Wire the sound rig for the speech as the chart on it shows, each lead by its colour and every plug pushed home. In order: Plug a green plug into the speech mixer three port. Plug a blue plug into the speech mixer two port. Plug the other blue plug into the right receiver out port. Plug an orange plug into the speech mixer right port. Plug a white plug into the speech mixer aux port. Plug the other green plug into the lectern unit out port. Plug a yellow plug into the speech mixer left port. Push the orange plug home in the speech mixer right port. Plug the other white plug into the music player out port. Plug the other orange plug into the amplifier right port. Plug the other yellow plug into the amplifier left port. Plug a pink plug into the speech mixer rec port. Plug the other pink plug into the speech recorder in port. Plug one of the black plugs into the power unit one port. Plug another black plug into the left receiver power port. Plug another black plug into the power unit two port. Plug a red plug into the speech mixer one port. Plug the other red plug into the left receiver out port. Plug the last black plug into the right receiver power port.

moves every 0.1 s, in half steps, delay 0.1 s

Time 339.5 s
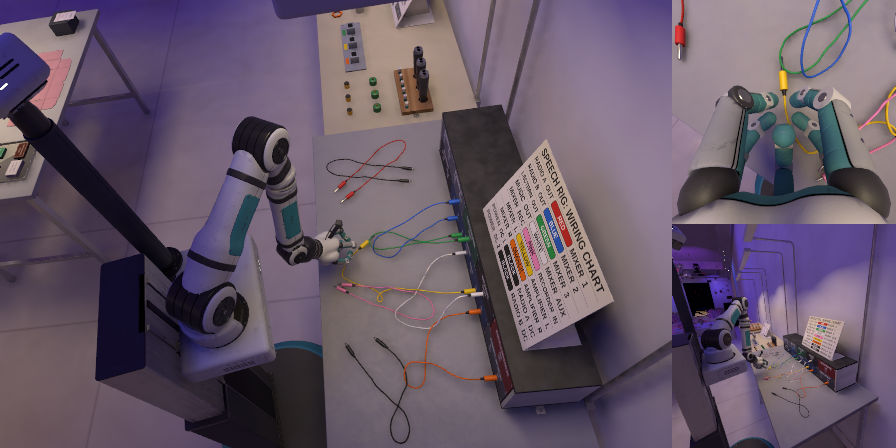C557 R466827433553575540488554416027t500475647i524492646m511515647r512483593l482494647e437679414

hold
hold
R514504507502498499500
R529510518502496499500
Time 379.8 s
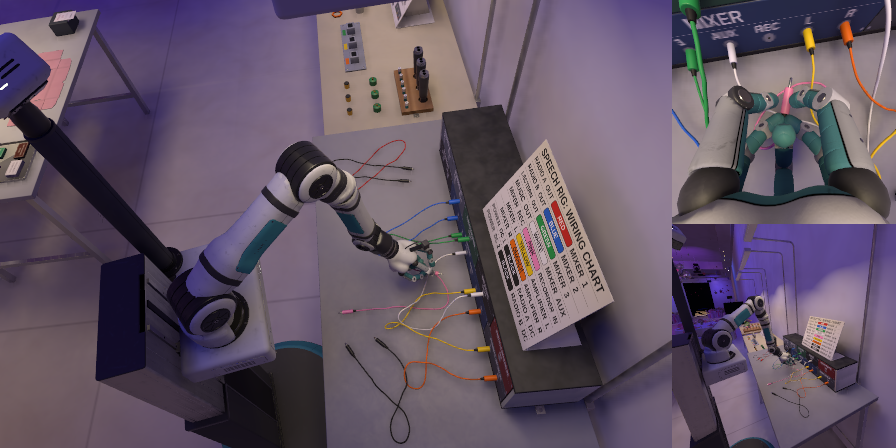C557 R530825409566575496437553443021t500476647i523492647m501509642r512483593l491500644e465682392

R551530498502482499500
R547522498
R528510499
R508502499
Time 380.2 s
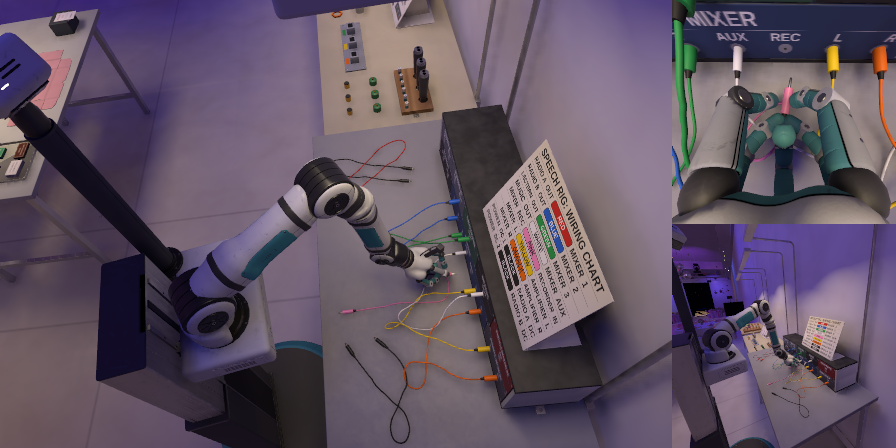C557 R540832409566575504444553437021t500476647i523492647m501509642r512483593l491500644e471689389

hold
hold
hold
hold
hold
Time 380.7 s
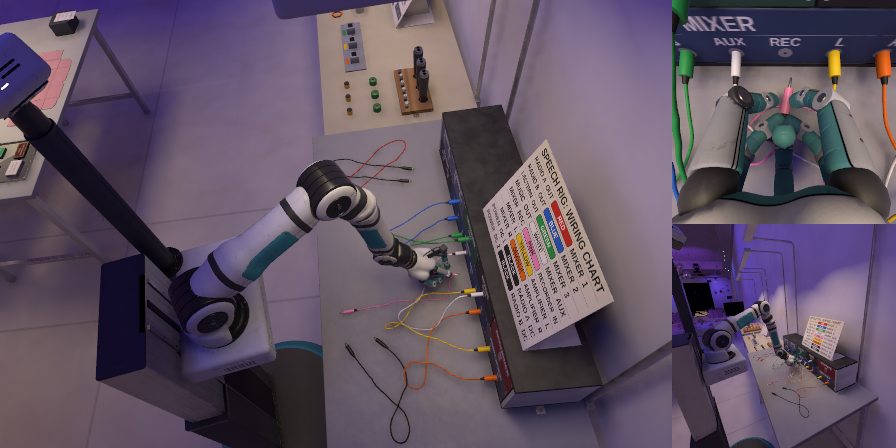C557 R541832409566575504444553437021t500476647i523492647m501509642r512483593l491500644e471689388

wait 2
R512498497
R523498499
R517498499
hold
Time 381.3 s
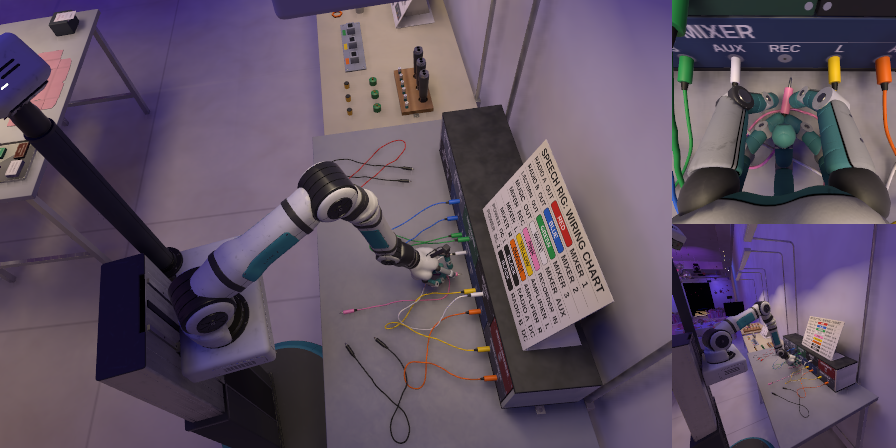C557 R543832409566575504444553437021t500476647i523492647m501509642r512483593l491500644e472690388

hold
hold
hold
R506496498502494504500
R512494497501488508500
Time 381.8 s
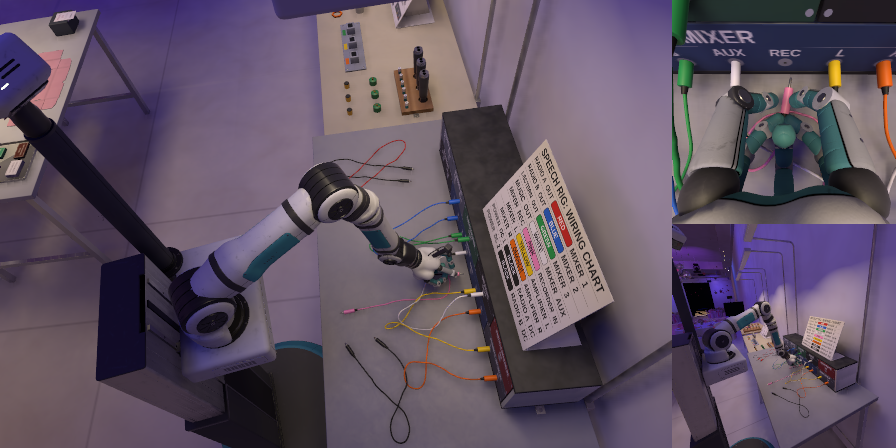C557 R544832409566575505444553436021t500476647i523492647m501509642r512483593l491500644e472690387

R514494496499486509500
R511496495500484511500
R509496496500484511500
R511494495500486511500
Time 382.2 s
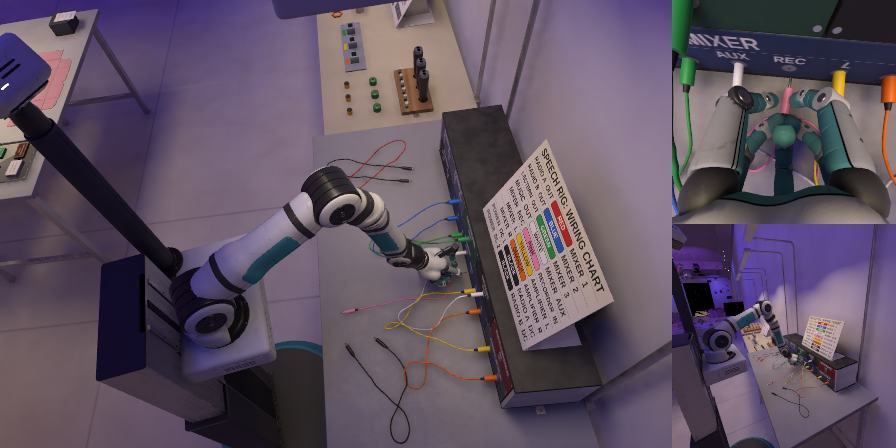C557 R547832409559580512447549430021t500476647i523492647m501509642r512483593l491500644e474688382

R510496498
R508498499
R506498500
R507496497
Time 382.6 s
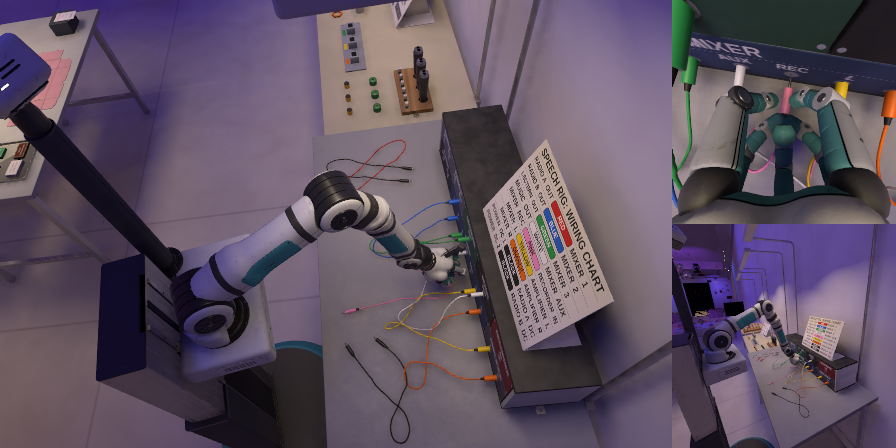C557 R549831409555582514449547428021t500476647i523492647m501509642r512483593l491500644e475688381

R507498497
R506498498
hold
hold
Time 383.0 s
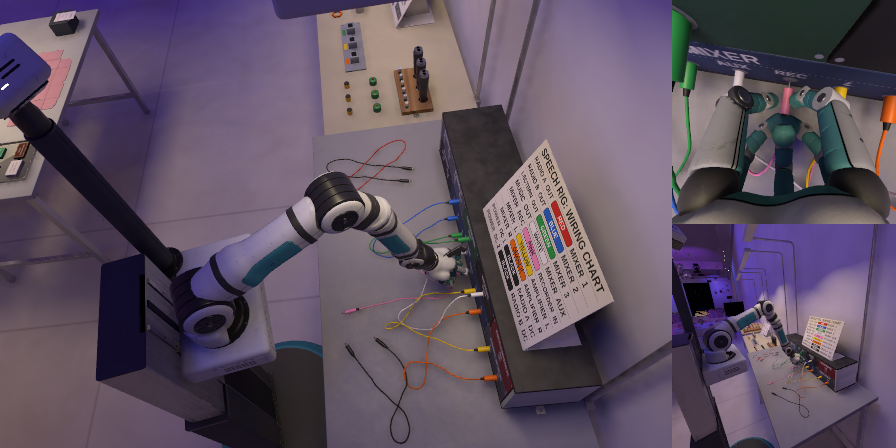C557 R550831409555582514449547428021t500476647i523492647m501510642r512483593l491501644e475689380

hold
Rm504505500l494498500
hold
hold
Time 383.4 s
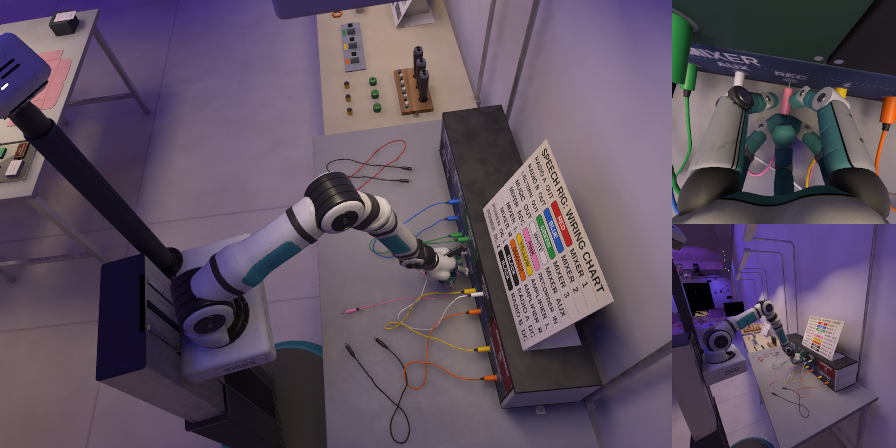C557 R551831409555582514449547428023t500476647i523492647m502512641r512483593l489500643e475689380

Rm507506503l494496501
Rm505502504l497496502
Rm503498502l499497502
Rm501496501l501498502
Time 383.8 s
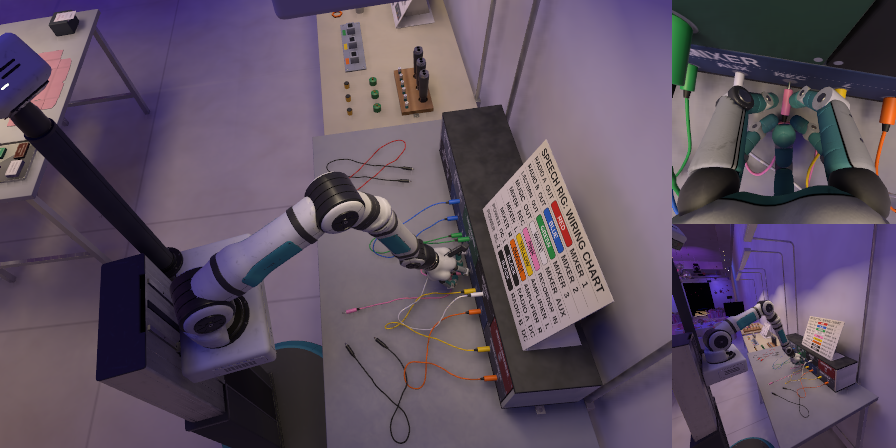C557 R551831409555582514449547428027t500476647i523492647m508517645r512483593l484496644e475689380

Rm501497501
Rm501499502l501499501
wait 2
R492490497
R485480495
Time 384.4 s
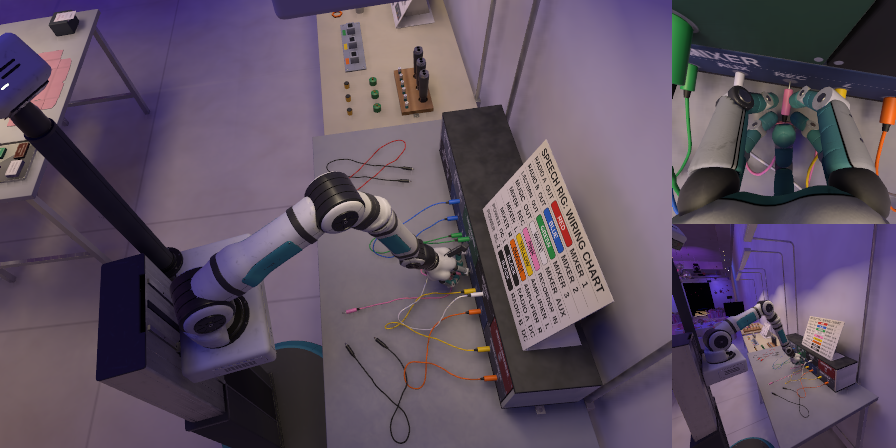C557 R551831409555582514449547428025t500476647i523492647m509513647r512483593l485495647e475688380

R467468494
R450460495
R441460494
R440466492
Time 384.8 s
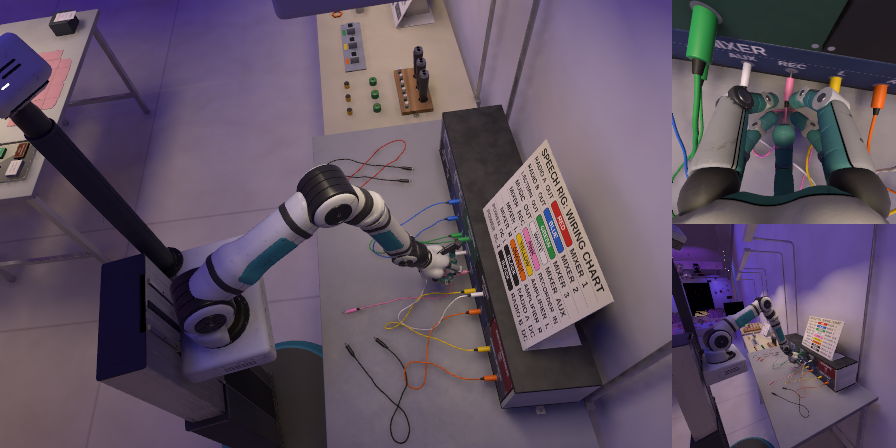C557 R542824409555582514449547428025t500476647i523492647m509513647r512483593l485495647e470678381

R452470494
R470472495
R486482497
R495494498
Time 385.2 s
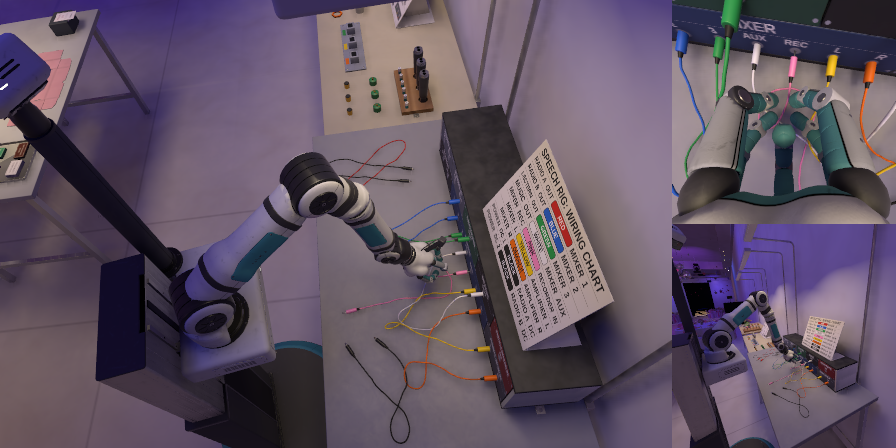C557 R534818408555582514449547428025t500476647i523492647m509513647r512483593l485495647e465672380

hold
hold
R513508499500504496500
R526522500501510493500
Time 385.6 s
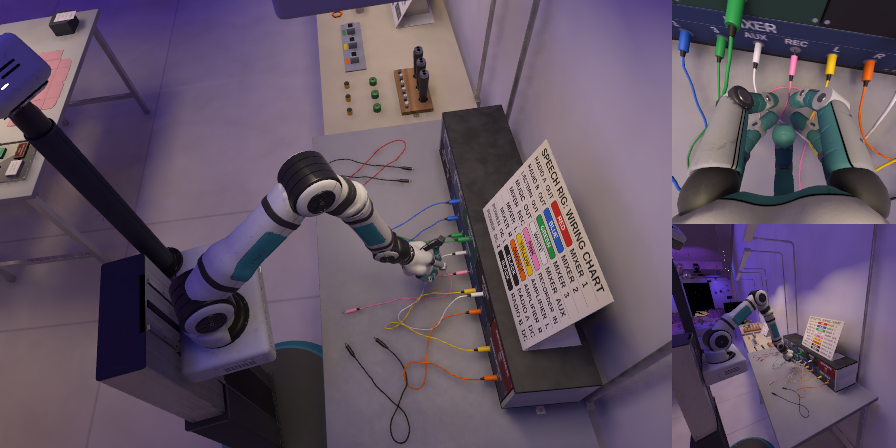C557 R535819408556581514449548429025t500476647i523492647m509513647r512483593l485495647e466673381

R538536502500514489500
R547542504499518487500
R542546502501518487500
R534542499500514489500
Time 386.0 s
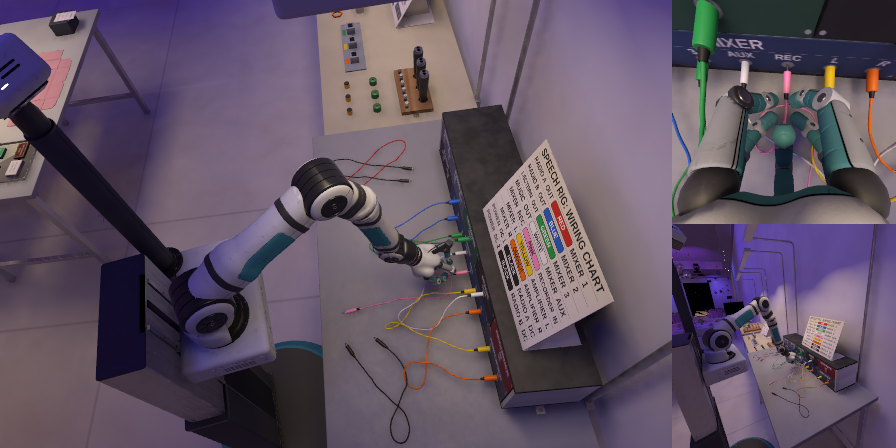C557 R543827409563577507445551434025t500476647i523492647m509513647r512483593l485495647e470682384

R519524499
R504506498501502497500
hold
hold
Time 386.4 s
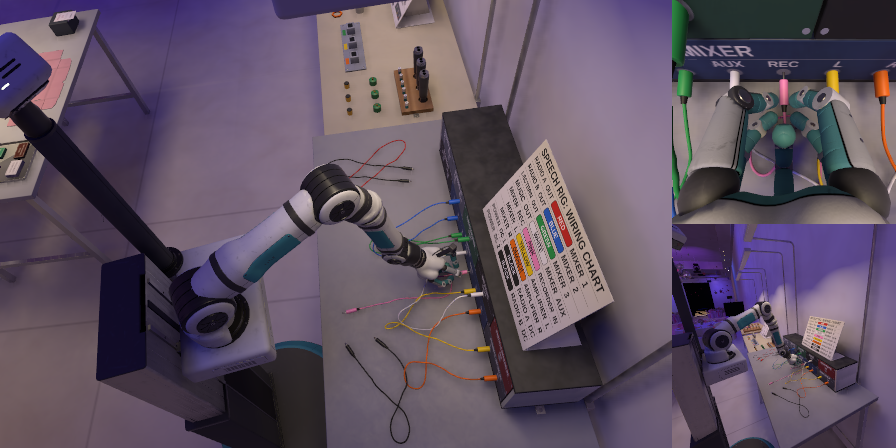C557 R547831409566575504444554437025t500476647i523492647m509513647r512483593l485495647e472690387

R501504497
R504512498
R504514498
R504512498
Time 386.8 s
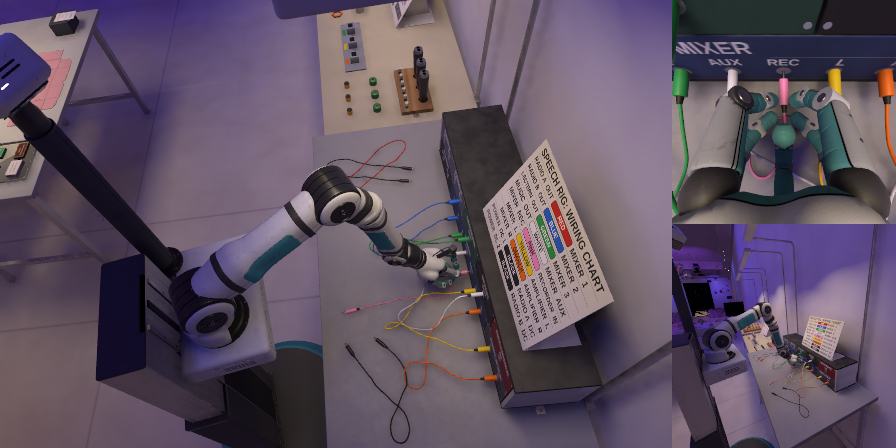C557 R548834409566575504444553437025t500476647i523492647m509513647r512483593l485495647e473693387

R501508497
R499502498
hold
hold
Rm497495500l506502500
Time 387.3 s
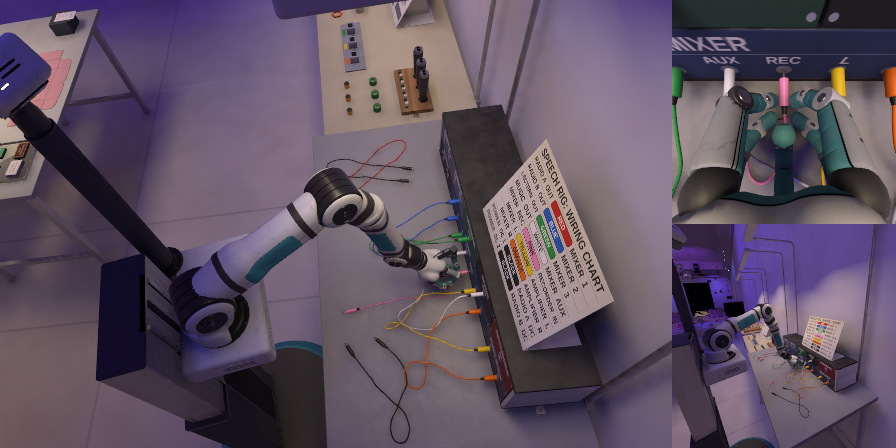C557 R548835409566575504444554437025t500476647i523492647m509513647r512483593l485495647e474694387

Rm493489493l512504493
Rm493489493l512504493
Rm492490492l512504492
Rm492491492l511505492
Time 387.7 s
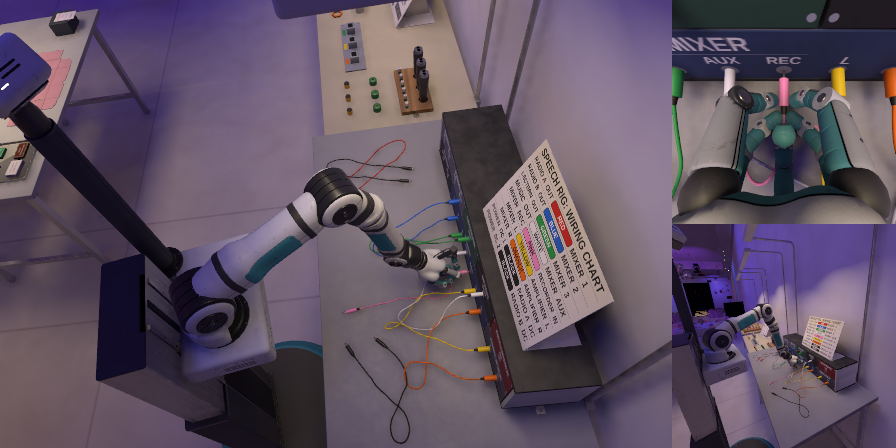C557 R548835409566575504444554437020t500476647i523492647m506506643r512483593l493496643e474694387

Rl511506492
Rm491491492l510508492
Rl510509492
hold
Rm491492492
hold
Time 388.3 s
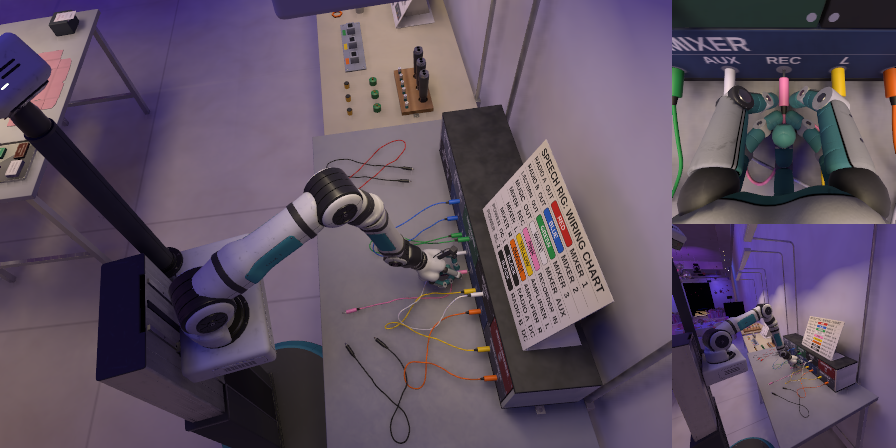C557 R548835409566575504444554437020t500476647i523492647m506506643r512483593l493496643e474694387

hold
hold
hold
hold
R506490500
